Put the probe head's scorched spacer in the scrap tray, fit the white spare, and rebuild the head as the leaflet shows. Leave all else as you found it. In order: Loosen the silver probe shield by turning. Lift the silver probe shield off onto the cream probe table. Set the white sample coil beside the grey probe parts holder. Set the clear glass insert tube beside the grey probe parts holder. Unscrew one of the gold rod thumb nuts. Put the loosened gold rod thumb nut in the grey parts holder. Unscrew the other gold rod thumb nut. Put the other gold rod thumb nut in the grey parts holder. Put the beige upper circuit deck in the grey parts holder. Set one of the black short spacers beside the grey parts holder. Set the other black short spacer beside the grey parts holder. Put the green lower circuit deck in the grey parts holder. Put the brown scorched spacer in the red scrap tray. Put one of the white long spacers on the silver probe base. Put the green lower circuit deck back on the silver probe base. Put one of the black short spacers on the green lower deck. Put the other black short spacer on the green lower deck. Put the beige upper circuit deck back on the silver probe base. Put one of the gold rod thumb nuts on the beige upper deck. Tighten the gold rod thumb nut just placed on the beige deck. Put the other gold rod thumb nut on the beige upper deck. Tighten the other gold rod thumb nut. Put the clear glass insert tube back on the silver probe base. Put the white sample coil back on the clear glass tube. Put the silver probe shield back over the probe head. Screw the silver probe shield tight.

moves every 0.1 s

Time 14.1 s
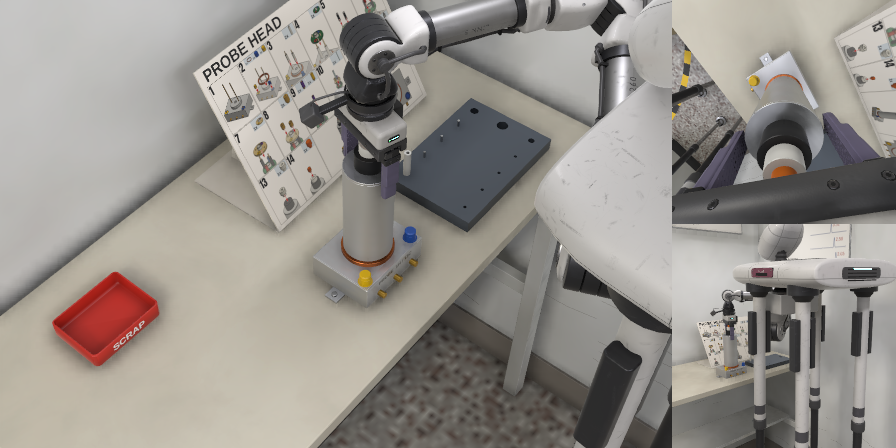C549 R508764501500600500456500590086e595708527

R500501501500560500500e500499500
R500501500500560500500e500502501
R500500500500560500500e501496498
R500500500500560500500e500500500
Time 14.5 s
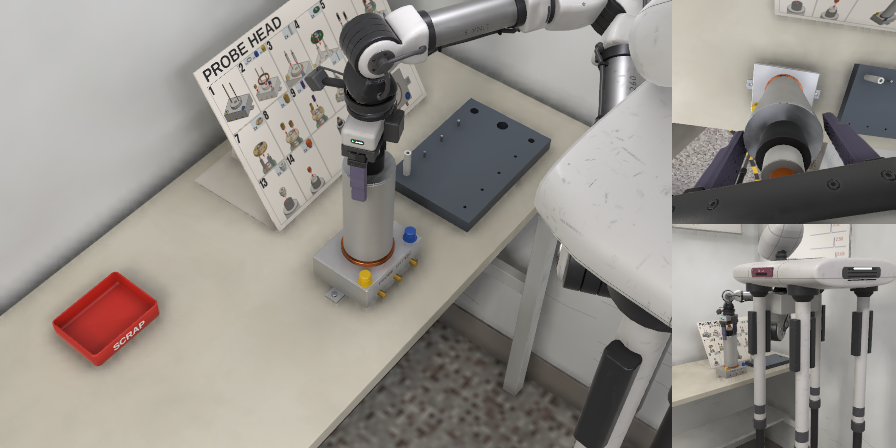C549 R508764501500600500542500591086e595708527

R500499500501560500500e500502501
R500500500501560500500e499500500
R500500500500560500500e500503501
R500500501500560500500e501499500
